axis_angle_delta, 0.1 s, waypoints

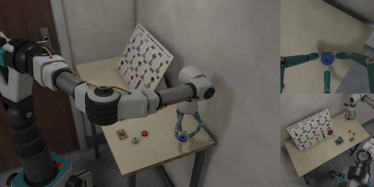R 264 -733 31, 0 0 -100, -64 -77 0, 46, tips 0 -29 199, 25 15 199, -26 14 199. Base. Camera -524 -985 875, 68 40 -61, 51 -86 0

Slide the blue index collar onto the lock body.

position: 0.1 0.1 -0.9; thumb: 0.0 0.0 0.0; index: 0.0 0.0 0.0; middle: 0.0 0.0 0.0
base: 0.0 0.0 0.0
